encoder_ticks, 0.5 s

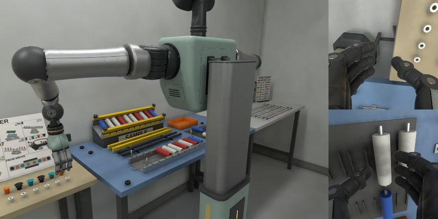R joints 97 90 -132 86 -55 14 -1, 327 -591 72, 1 20 -98, 5 98 20, 33, tips 0 -26 145, 23 25 146, 0 25 146, -23 25 147. L joints 100 82 -123 110 -70 -5 -63, 366 471 130, -6 -1 -100, 100 0 -6, 24, tips 0 22 145, 23 -20 147, 0 -20 147, -23 -20 147. Torso joints 891. Base. Camera -538 745 579, 71 -67 -23, -69 -73 0
3147,3074,552,3025,1422,2207,2039,33,0,-26,145,23,25,146,0,25,146,-23,25,147,3182,2984,648,3301,1248,1993,1326,24,0,22,145,23,-20,147,0,-20,147,-23,-20,147,891,0,0,2048

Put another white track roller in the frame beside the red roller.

3130,3056,541,3016,1450,2217,2052,33,0,-26,145,23,25,146,0,24,146,-23,25,147,3182,2983,648,3300,1248,1993,1326,25,0,22,145,23,-20,147,0,-20,147,-23,-20,147,891,0,0,2048
